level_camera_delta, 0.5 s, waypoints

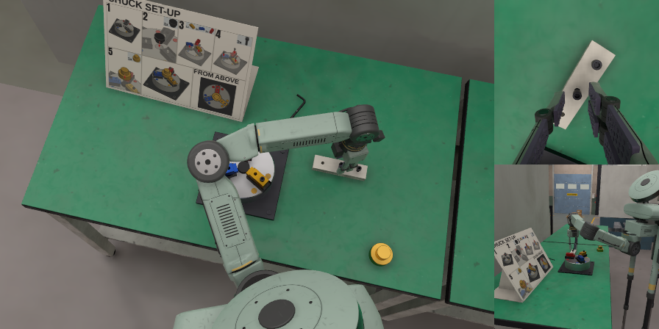R 279 1345 501, 0 100 0, 30 0 -95, 32. Base. Camera 2256, 1 94 34, 100 -1 0

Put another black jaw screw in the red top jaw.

R500509500 B500500500
